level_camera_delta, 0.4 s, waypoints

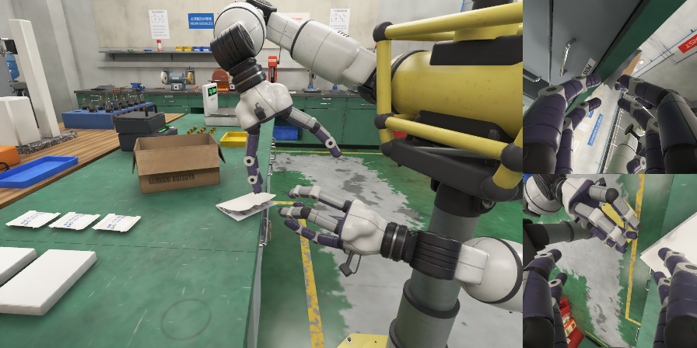R 91 257 723, 47 88 -3, -88 48 6, 202, tips 29 -117 235, 29 117 234, -29 117 234, -29 -116 235. L 93 370 674, -83 0 56, -33 -81 -49, 38, tips 29 31 235, 29 -32 235, -29 -32 235, -29 31 235. Camera 376, 0 36 93, 100 -1 0

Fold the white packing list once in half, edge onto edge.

R500500500500500500500t500500500i500500500m500500501r500500500 L500500500527500481502t500501500i500500500m500500500r500501500
